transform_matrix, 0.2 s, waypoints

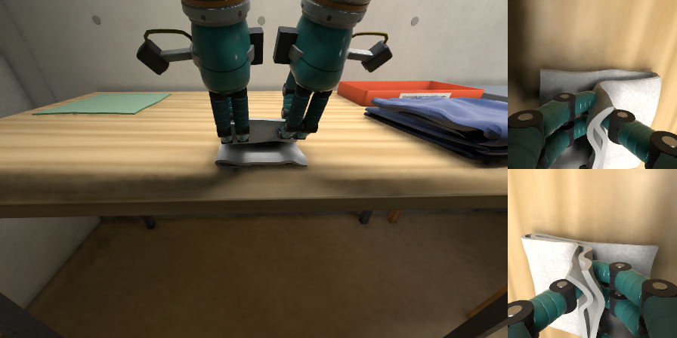R 481 -55 50, 40 12 -91, -91 -8 -41, 0, tips 0 -11 146, 12 4 146, -12 4 146. L 471 32 48, 40 -1 -92, 91 14 39, 0, tips 0 11 146, 12 -4 147, -12 -5 147. Base. Head 0 32. Camera 188 0 155, 85 0 -53, 0 -100 0
right matrix: 0.121 -0.907 0.404 0.481 -0.990 -0.080 0.116 -0.055 -0.073 -0.414 -0.908 0.050; gripper: 0.000; thumb: 0.000 -0.011 0.146; index: 0.012 0.004 0.146; middle: -0.012 0.004 0.146
left matrix: -0.127 0.908 0.400 0.471 0.990 0.143 -0.011 0.032 -0.067 0.395 -0.916 0.048; gripper: 0.000; thumb: 0.000 0.011 0.146; index: 0.012 -0.004 0.147; middle: -0.012 -0.005 0.147
base: 0.000 0.000 0.000
head: 0.001 0.559

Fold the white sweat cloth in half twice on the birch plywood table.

right matrix: 0.119 -0.907 0.404 0.481 -0.990 -0.079 0.114 -0.055 -0.072 -0.414 -0.907 0.050; thumb: 0.000 0.021 0.126; index: 0.012 -0.019 0.133; middle: -0.012 -0.021 0.132
left matrix: -0.132 0.907 0.399 0.470 0.989 0.147 -0.008 0.032 -0.066 0.394 -0.917 0.048; thumb: 0.000 -0.022 0.125; index: 0.012 0.019 0.133; middle: -0.012 0.022 0.132
